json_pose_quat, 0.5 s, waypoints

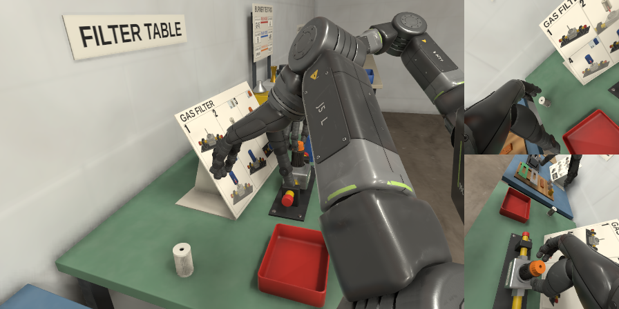R 467 -117 145, 0 0 -100, 34 94 0, 39, tips 14 19 124, 24 73 125, 6 74 125, -10 40 66, -21 39 59. L 479 209 219, 0 0 -100, -100 9 0, 96, tips 15 12 123, 21 -106 124, 4 -106 125, -13 -107 122, -28 -104 102. Base. Camera 337 622 459, 37 -83 -42, -92 -38 -5
{"right": {"position": [0.467, -0.117, 0.145], "rotation": [0.002, -0.172, -0.985, 0.000], "gripper": 0.039, "thumb": [0.014, 0.019, 0.124], "index": [0.024, 0.073, 0.125], "middle": [0.006, 0.074, 0.125], "ring": [-0.010, 0.040, 0.066], "little": [-0.021, 0.039, 0.059]}, "left": {"position": [0.479, 0.209, 0.219], "rotation": [0.000, -0.676, 0.737, 0.002], "gripper": 0.096, "thumb": [0.015, 0.012, 0.123], "index": [0.021, -0.106, 0.124], "middle": [0.004, -0.106, 0.125], "ring": [-0.013, -0.107, 0.122], "little": [-0.028, -0.104, 0.102]}, "base": [0.000, 0.000, 0.000]}

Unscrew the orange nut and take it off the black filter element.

{"right": {"position": [0.466, -0.116, 0.145], "rotation": [0.001, -0.163, -0.987, 0.000], "gripper": 0.023, "thumb": [0.015, 0.028, 0.124], "index": [0.024, 0.065, 0.125], "middle": [0.006, 0.064, 0.125]}, "left": {"position": [0.478, 0.209, 0.220], "rotation": [0.001, -0.676, 0.737, 0.001]}}
